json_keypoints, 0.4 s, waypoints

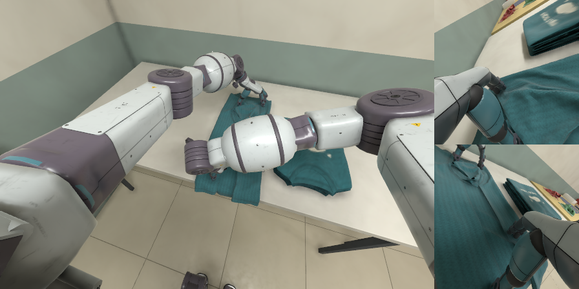R 503 72 822, 1 -2 -100, 68 -73 2, 118, tips 23 -9 151, 30 129 154, 6 130 155. L 961 58 822, 1 -2 -100, -36 93 -2, 118, tips 22 9 151, 30 -129 154, 6 -130 154. Base. Head 17 53. Camera 183 22 1440, 57 18 -80, 30 -96 0
{"right": {"points": [501.9, 74.3, 941.9, 456.4, 122.7, 820.4, 550.6, 21.6, 823.5], "thumb": [22.5, -9.0, 151.2], "index": [29.8, 129.3, 153.7], "middle": [5.8, 129.9, 154.5]}, "left": {"points": [959.7, 60.0, 941.5, 935.7, 121.9, 820.0, 986.1, -6.6, 823.0], "thumb": [22.2, 8.9, 151.3], "index": [30.3, -129.5, 153.7], "middle": [5.8, -129.8, 153.8]}, "base": [0.0, 0.0, 0.000], "head": [0.301, 0.929]}

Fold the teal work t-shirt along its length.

{"right": {"points": [502.3, 74.1, 940.9, 456.9, 122.4, 819.5, 550.8, 21.6, 822.5], "thumb": [22.4, -8.6, 151.6], "index": [29.8, 129.4, 153.9], "middle": [5.8, 129.9, 154.6]}, "left": {"points": [960.3, 60.6, 940.6, 936.3, 122.2, 819.2, 986.5, -5.3, 822.1], "thumb": [22.3, 8.0, 151.3], "index": [30.2, -128.6, 153.7], "middle": [5.8, -128.7, 154.8]}, "base": [-0.2, 0.1, 0.000]}
